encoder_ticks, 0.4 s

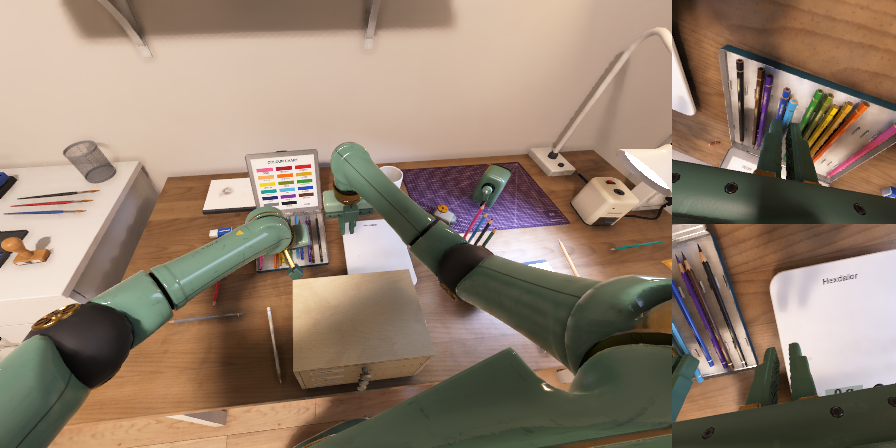R joints 42 15 -25 78 75 -133 84, 531 -221 82, 0 0 -100, -24 -97 0, 12. L joints 64 -3 -87 56 60 -60 -107, 561 -89 42, 39 -28 -88, 24 95 -19, 6. Torso joints 343. Base. Head -22 50. Camera 135 -29 625, 59 -24 -77, -38 -93 0
2526,2214,1769,2932,2904,533,3001,12,2777,2019,1063,2687,2729,1369,832,6,343,0,0,2048,1795,2617

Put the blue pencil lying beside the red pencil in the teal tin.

2526,2214,1769,2932,2904,533,3001,12,2767,2012,1059,2661,2721,1393,816,20,344,0,0,2048,1796,2617
